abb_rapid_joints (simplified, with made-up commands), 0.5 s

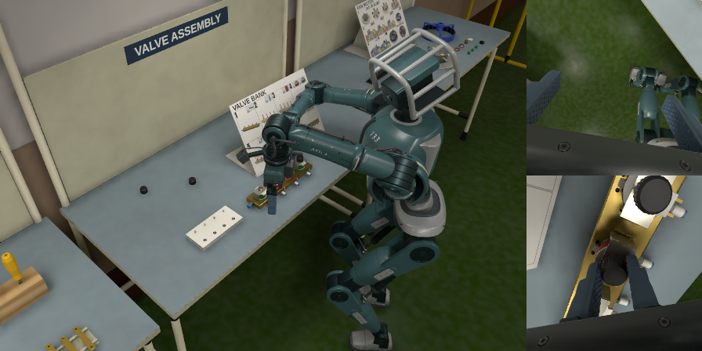R joints 80 24 -78 104 83 -100 166, 411 -48 890, -1 0 -100, -100 -6 1, 27. L joints -9 136 19 78 134 -103 5, 395 427 1189, 0 0 -100, 0 -100 0, 110. Torso joints 320. Base. Camera 280 1315 2039, 12 -74 -66, -99 -16 0
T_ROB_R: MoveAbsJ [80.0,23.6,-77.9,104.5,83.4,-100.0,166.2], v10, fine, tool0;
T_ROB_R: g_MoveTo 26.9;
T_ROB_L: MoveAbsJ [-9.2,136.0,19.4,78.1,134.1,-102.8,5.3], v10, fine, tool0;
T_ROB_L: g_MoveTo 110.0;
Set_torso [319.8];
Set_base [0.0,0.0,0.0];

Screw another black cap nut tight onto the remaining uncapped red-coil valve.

T_ROB_R: MoveAbsJ [80.3,23.2,-77.8,104.3,83.4,-100.6,167.8], v10, fine, tool0;
T_ROB_R: g_MoveTo 38.4;
Set_base [0.1,0.1,0.0];
